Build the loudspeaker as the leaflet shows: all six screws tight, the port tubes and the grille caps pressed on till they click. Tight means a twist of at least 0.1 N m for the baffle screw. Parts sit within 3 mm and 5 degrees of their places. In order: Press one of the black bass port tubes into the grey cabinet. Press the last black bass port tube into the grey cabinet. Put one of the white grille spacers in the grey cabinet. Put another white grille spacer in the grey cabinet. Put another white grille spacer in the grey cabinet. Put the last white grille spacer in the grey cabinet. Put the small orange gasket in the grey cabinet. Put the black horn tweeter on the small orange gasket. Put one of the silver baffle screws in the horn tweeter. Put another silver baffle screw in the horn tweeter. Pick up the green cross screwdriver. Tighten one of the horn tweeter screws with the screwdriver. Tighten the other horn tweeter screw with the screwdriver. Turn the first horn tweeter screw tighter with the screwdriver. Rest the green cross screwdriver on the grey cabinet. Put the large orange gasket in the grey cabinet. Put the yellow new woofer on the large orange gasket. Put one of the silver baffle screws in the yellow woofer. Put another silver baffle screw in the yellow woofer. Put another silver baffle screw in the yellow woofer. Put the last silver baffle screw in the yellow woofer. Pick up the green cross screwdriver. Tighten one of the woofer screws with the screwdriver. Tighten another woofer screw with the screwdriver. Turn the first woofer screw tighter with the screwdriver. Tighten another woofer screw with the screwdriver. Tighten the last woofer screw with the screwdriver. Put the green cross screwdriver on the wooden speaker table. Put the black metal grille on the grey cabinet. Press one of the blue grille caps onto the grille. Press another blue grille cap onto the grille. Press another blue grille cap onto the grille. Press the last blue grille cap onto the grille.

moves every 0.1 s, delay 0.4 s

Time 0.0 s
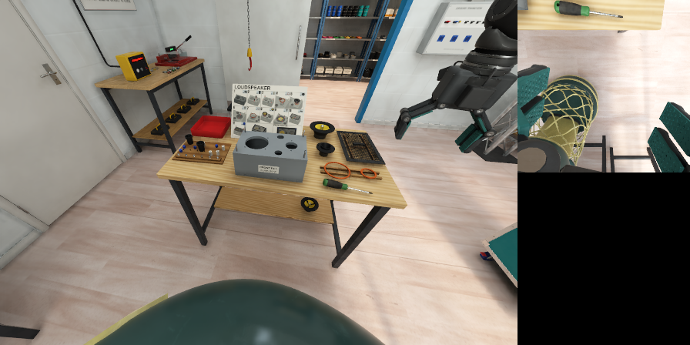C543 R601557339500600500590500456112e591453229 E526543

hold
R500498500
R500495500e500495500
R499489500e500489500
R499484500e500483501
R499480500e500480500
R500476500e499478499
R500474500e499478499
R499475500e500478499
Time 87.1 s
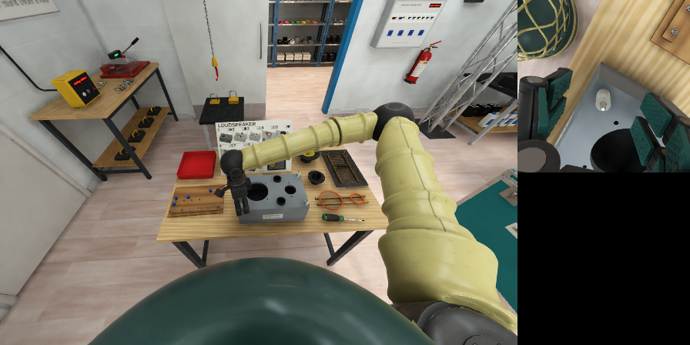C548 R483653347500600500471500596077e599571366 E495548

R553493511500503500500e555496471
R557490512500503500500e556491466
R558492511500502499500e557496462
R558492512500502499500e555496459
R558493512500503499500e551498457
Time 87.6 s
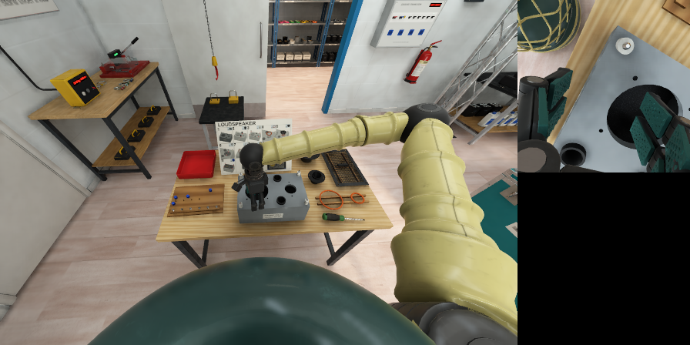C548 R501649351500600500473500596077e616569358 E495548

R558492512500503499500e548498455
R558494511499503499500e543501454
R558497511499503499500e542503452
R558499512500503500500e536504452
R557506512e532505454
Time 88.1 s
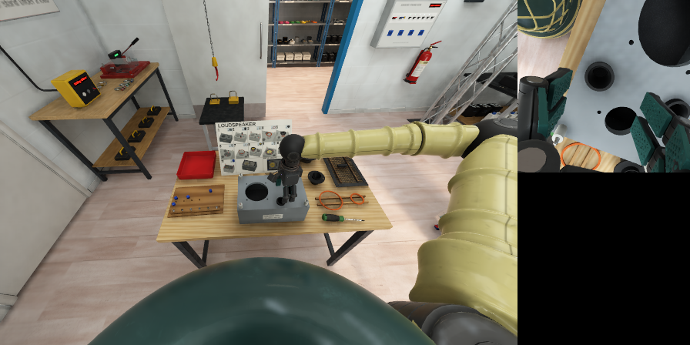C548 R532646358499600500478499598077e646567337 E495548

R555516511500502499500e526510459
R552524511500503499500e522511463
R551527511500503499500e518512466
R552527511500502499500
R552528510500502499500
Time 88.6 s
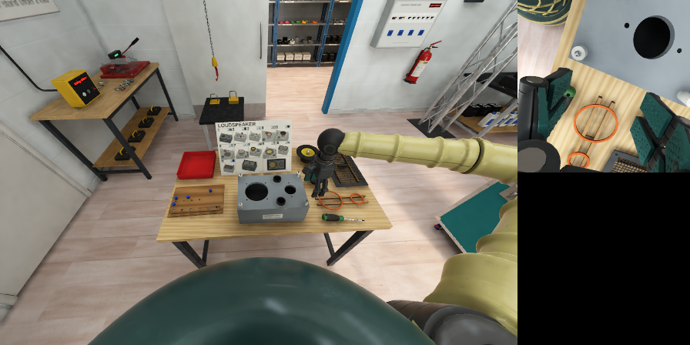C548 R563647364499600500483500598077e667569311 E495548

R551527510501503499500
R551527510501503499500
R551527511
R550527511500502500500
R547525510500503500500
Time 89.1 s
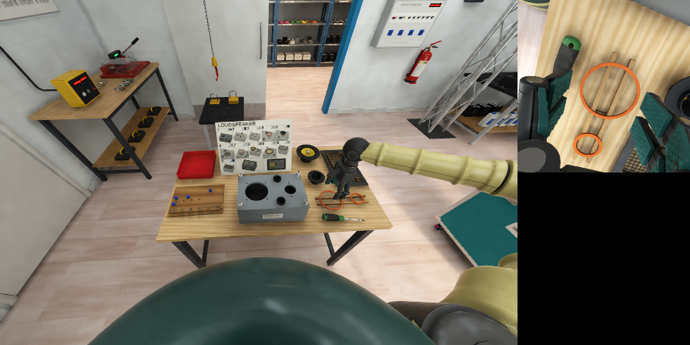C548 R591660370499600499487501599077e677574293 E495548

R543522508
R534518507501501499500
R525512504501501499500
R515506503501501499500
R506502501
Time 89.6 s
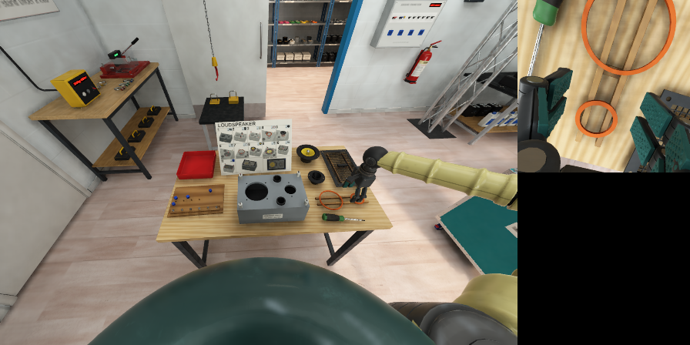C548 R615673375499600499491501600077e681576282 E495548

R499500501
hold
hold
hold
hold
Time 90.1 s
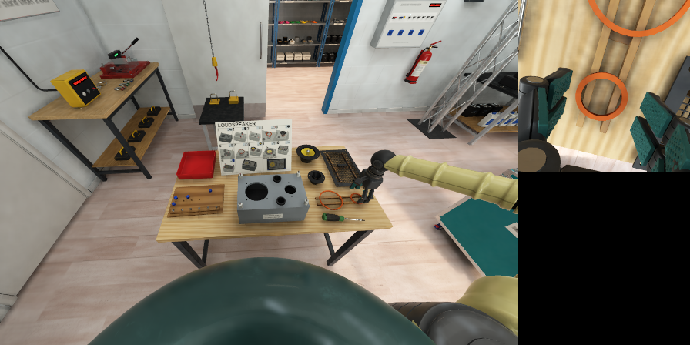C548 R627680378500600500493500600077e681577280 E495548

R499499499
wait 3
R503507500
R506514500e499505500
R506515500
R504513499
R502508500
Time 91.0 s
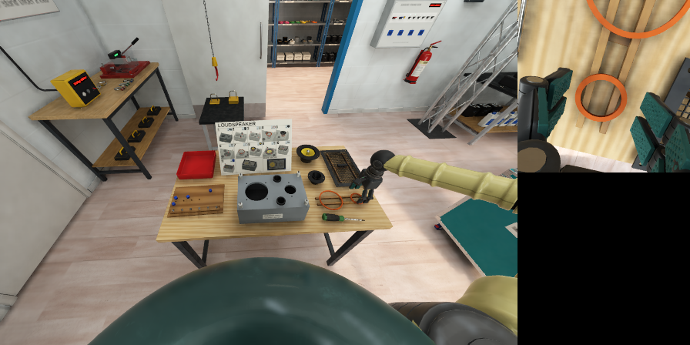C548 R627680378500600500493500600077e681577280 E495548

R501505499
hold
R499500499
R498500500
hold
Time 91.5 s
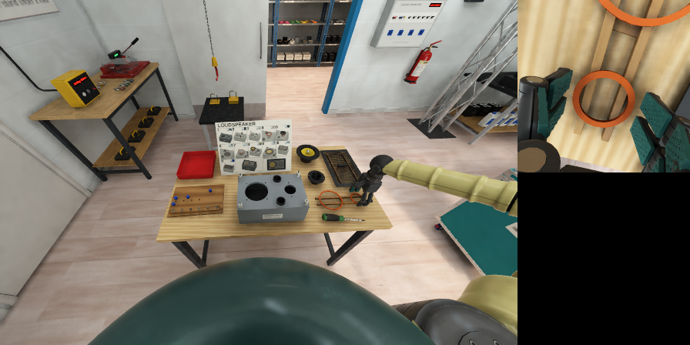C548 R629687378500600500493500600077e681579281 E495548

hold
hold
R500499500500500500460
R500499500500500500460
R500499500500500500460
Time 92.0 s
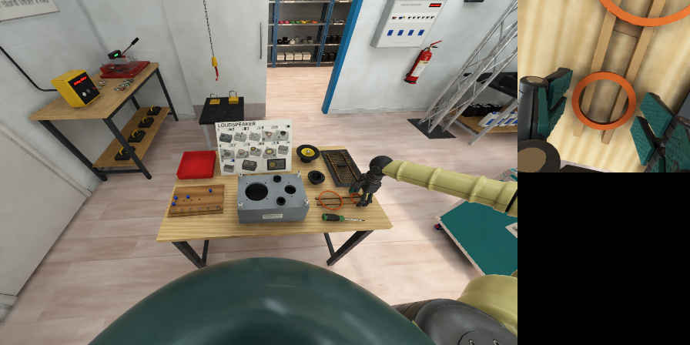C548 R629687378500600500493500600077e681579281 E495548

R499499500500500500490
R499499500500500500490
R499499500500500500490
hold
R499498499
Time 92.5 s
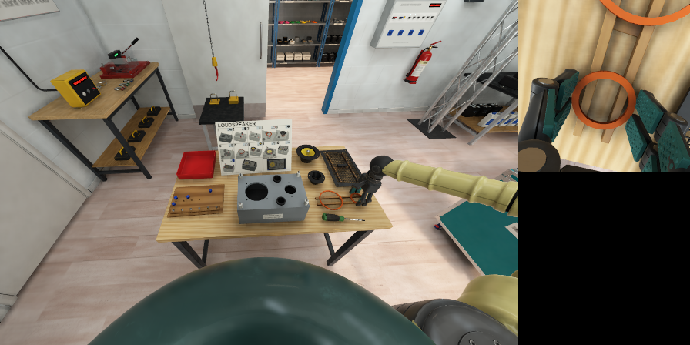C548 R630687378500600500493500600065e681579281 E495548

R497494499
R492489499
R483484499
R471481498
R461479497
R453477497
R449475497e493497519
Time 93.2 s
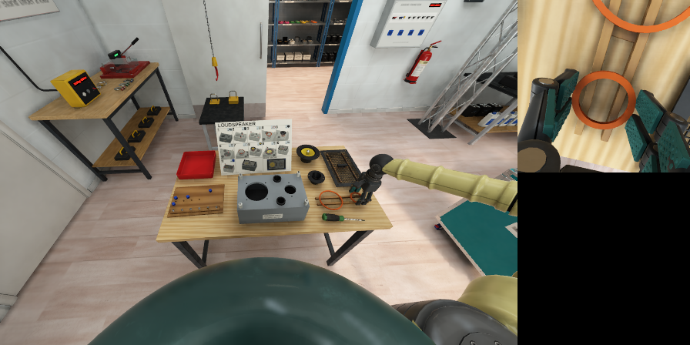C548 R628685377500600500493500600065e681579280 E495548

R448475496e492497521
R448474496e490495525
R448474496e488494528
R447475497e487495530
R447474497
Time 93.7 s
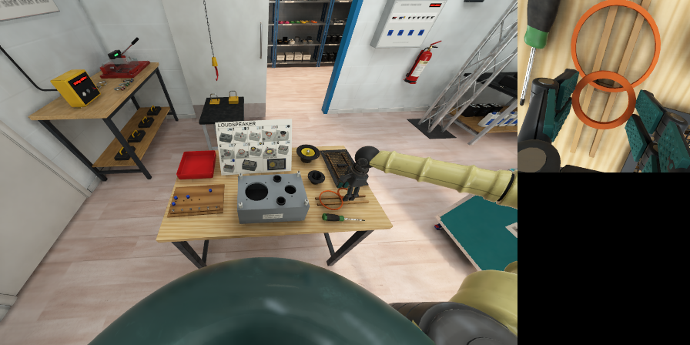C548 R605672376500600500493500600065e679576287 E495548

R447474497
R447475496
R445481496500500500500e477492538
R444488496e472496541
R446495496e471497540
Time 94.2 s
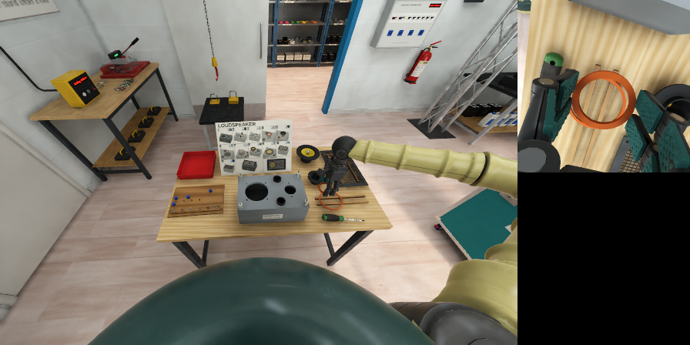C548 R577659374500600500493500600065e672574302 E495548

R451497497e471498536
R461497497e476498528
R472498498e482500520
R483498499e489498512
hold
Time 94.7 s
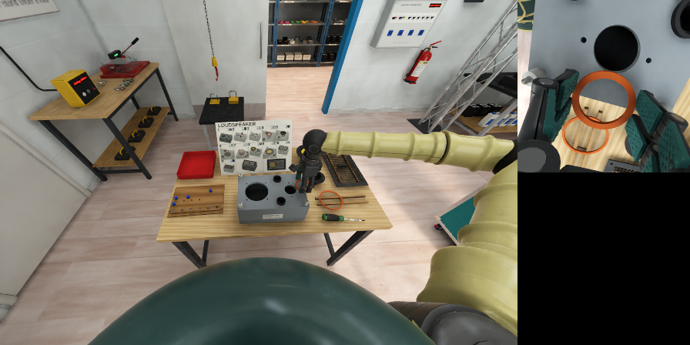C548 R549651371501600500493500600065e659570323 E495548

hold
hold
hold
hold
R499507499
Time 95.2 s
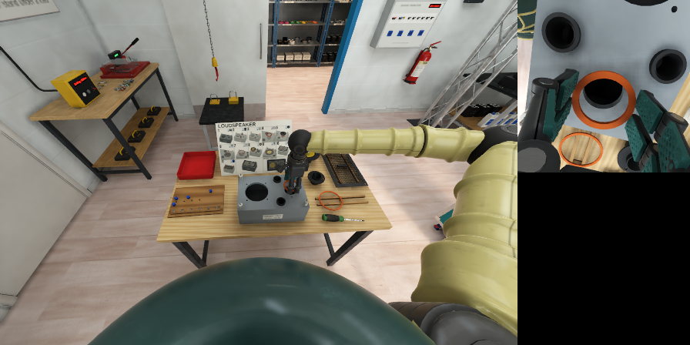C548 R538651371500600500493500600065e650569333 E495548

R500514499
R500516499
R499512500
R499508500
R499505499
